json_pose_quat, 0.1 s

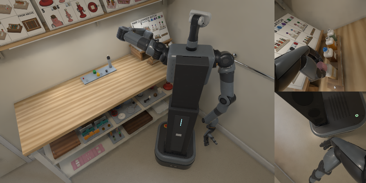R -119 -299 467, -80 -39 -46, 23 52 -82, 96, tips 17 -13 122, 29 106 123, 6 107 125, -18 107 121. L 541 317 1018, 0 0 -100, -99 13 0, 27, tips 17 -25 123, 26 -69 124, 6 -68 124, -14 -43 56. Base. Camera -935 98 1896, 68 20 -70, 21 -97 -8
{"right": {"position": [-0.119, -0.299, 0.467], "rotation": [0.353, -0.308, -0.798, 0.378], "gripper": 0.096, "thumb": [0.017, -0.013, 0.122], "index": [0.029, 0.106, 0.123], "middle": [0.006, 0.107, 0.125], "ring": [-0.018, 0.107, 0.121]}, "left": {"position": [0.541, 0.317, 1.018], "rotation": [0.002, -0.659, 0.752, 0.000], "gripper": 0.027, "thumb": [0.017, -0.025, 0.123], "index": [0.026, -0.069, 0.124], "middle": [0.006, -0.068, 0.124], "ring": [-0.014, -0.043, 0.056]}, "base": [0.000, 0.000, 0.000]}

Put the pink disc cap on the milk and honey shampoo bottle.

{"left": {"position": [0.541, 0.316, 1.018], "rotation": [-0.004, -0.719, 0.695, 0.003], "gripper": 0.030, "thumb": [0.017, -0.023, 0.123], "index": [0.026, -0.072, 0.124], "middle": [0.006, -0.071, 0.124], "ring": [-0.013, -0.043, 0.056]}}
